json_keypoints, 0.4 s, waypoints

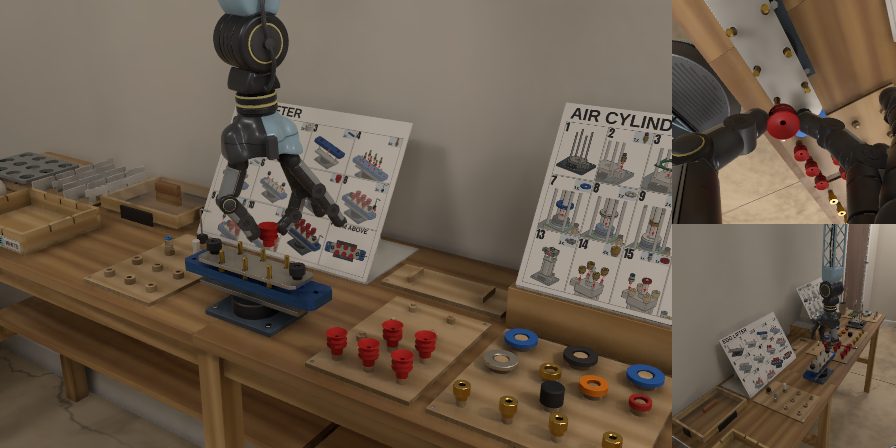R 592 -45 954, 4 -3 -100, 81 -58 5, 24, tips 0 -26 175, 30 96 176, 0 22 177, -30 104 173. Base. Camera -279 -722 1381, 79 50 -36, 53 -85 -1
{"arm": {"points": [586.7, -41.6, 1074.1, 573.7, -32.4, 953.1, 609.9, -58.1, 955.4], "thumb": [0.0, -25.9, 175.5], "index": [30.3, 95.9, 175.7], "middle": [0.0, 21.8, 177.5], "ring": [-30.3, 104.4, 172.5]}, "base": [0.0, 0.0, 0.000]}

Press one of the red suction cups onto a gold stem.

{"arm": {"points": [580.2, -4.5, 1072.2, 573.2, 0.6, 951.6, 597.3, -16.5, 953.1], "thumb": [0.0, -16.5, 172.6], "index": [30.3, 95.6, 175.9], "middle": [0.0, 8.2, 172.6], "ring": [-30.3, 104.2, 172.6]}}
